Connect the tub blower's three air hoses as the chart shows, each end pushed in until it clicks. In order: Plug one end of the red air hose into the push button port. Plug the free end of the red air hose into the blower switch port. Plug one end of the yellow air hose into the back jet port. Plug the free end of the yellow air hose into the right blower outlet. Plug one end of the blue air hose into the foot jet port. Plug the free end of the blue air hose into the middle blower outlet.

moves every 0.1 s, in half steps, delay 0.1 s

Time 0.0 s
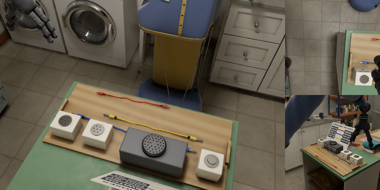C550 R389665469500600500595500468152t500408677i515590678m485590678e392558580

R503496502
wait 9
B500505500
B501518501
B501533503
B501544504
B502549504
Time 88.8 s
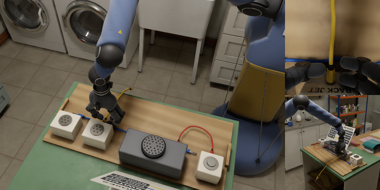C550 R460737415500600497594499465022t500477658i515522660m485522660e500594507

R499504502506486499500
R499504502506486499500
R501500503503490499500
R501498503502496501500
R501496503
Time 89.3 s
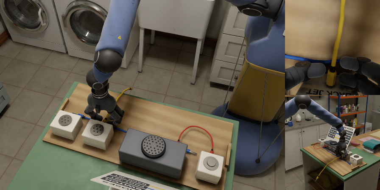C550 R459739415501600501597499476022t500477658i515522660m485522660e502593501

R502496501500500500500
hold
Rt500505500i500495500m500495500
hold
Ri500495500m500495500
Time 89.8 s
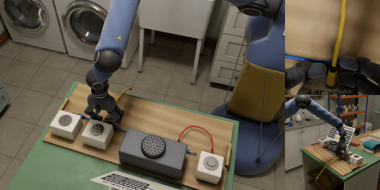C550 R459739415501600501597500476016t500481658i515519660m485518660e502593500

Rt500503500i500495500m500495500
Rt500503500i500495500m500495500
Rt500498500i500495500m500501500
Ri500494500
Ri500494499
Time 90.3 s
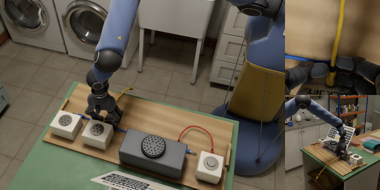C550 R459739415501600501597500476011t500481659i515514661m485516660e502593501

Ri500494499
Rt500504499i500497498m500497499
Rt500511495i500492495m500492496
Rt500516491i500488492m500487494
Rt500516491i500486492m500487494
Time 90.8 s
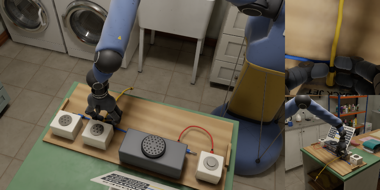C550 R459739415501600501597500476007t500483658i515511660m485515659e502593500

hold
Ri500487493
Rt500515491i500487493m500487494
hold
hold
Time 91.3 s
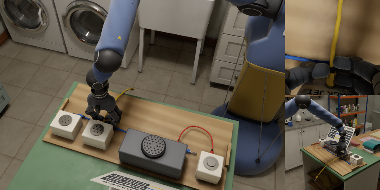C550 R459739415501600501597500476005t500484658i515509660m485514659e502593501

Ri500487493
hold
hold
R503498499t500516491
R504498498
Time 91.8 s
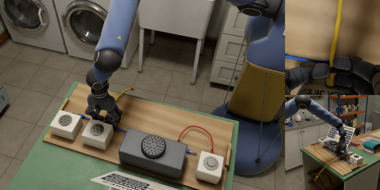C550 R459739415501600501597500476005t500484658i515509660m485514659e502593501

R503498495
R502498494
R500496493
R500496493
R499496490
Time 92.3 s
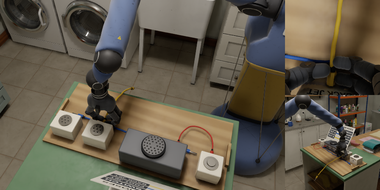C550 R459739415501600501597500476005t500485658i515509660m485514659e502593500

hold
R501496491
R501496491
hold
hold
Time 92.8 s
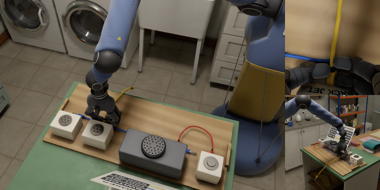C550 R458739414501600501597500476005t500485658i515509660m485515660e502593499

hold
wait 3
R502496494
hold
hold
hold
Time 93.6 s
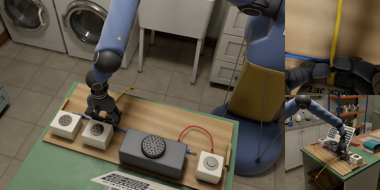C550 R458739414501600501597500476005t500485658i515509660m485515660e502593499

R503496495t500513492i500489493m500488494
R504496498t500504497i500499497m500496498
Rt500494500i500510500m500506500
R504492498t500491501i500513500m500509500
R502470501t500491501i500512500m500510501
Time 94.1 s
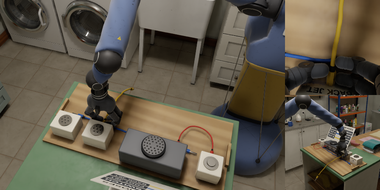C550 R459739414501600501597500476013t500481658i515515660m485517659e502593500

R502450508502496501500i500507500m500506501
R508442524506478502500t500498500m500502500
R514448540512460503500
R518462545513450506500e522466495
R519478548513444509500i500499500e512480508
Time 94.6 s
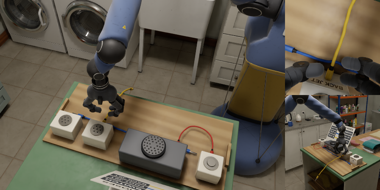C550 R460727420498600506600503497028t500474658i515524660m485524660e507584501

R517488551513444509500e503492518
R516490549512446510500e500494526
R519492552511444512500
R521492556510442511500e505488544
R522494555509444513500e492504564
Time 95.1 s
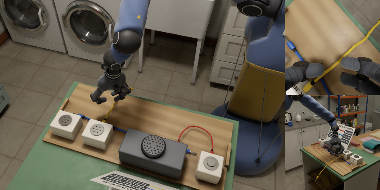C550 R464724434483598511586510550027t500474658i515523660m485524660e510577510

R521498556507444514500e498500565
R520498553505446515500
R519498552503446514500
R520502553500444514500
R520508553499444513500e508502591
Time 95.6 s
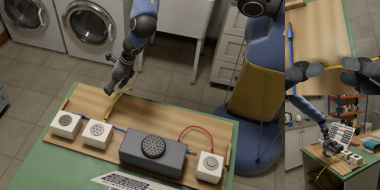C550 R469725450464593499541517590027t500474658i515523660m485524660e512575535

R520510553499446513500e525480568
R520506551497452512500e529480569
R520508551494450513500e536480573
R517512554494446513500e545468555
R515510555492446512500e542470549
